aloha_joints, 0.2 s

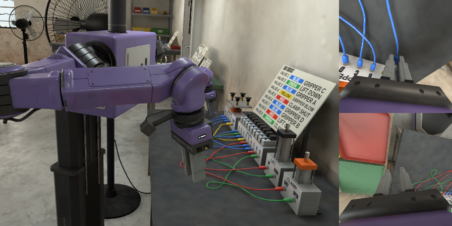R joints 143 91 41 122 -55 -100 18, 426 -360 213, 14 14 -98, -70 72 0, 23. L joints 125 133 54 101 -94 -84 37, 276 666 45, 22 16 -96, -58 81 0, 12. Torso joints 831. Base. Camera 554 -974 541, -29 91 -30, 95 32 5
[2.188, 2.318, 0.939, 1.765, -1.638, -1.468, 0.648, 0.13, 2.500, 1.588, 0.713, 2.125, -0.964, -1.739, 0.305, 0.25, 0.831, 0.000, 0.000, 0.000]

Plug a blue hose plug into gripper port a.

[2.222, 2.284, 0.915, 1.724, -1.595, -1.461, 0.489, 0.00, 2.500, 1.588, 0.713, 2.125, -0.964, -1.738, 0.305, 0.25, 0.831, 0.000, 0.000, 0.000]
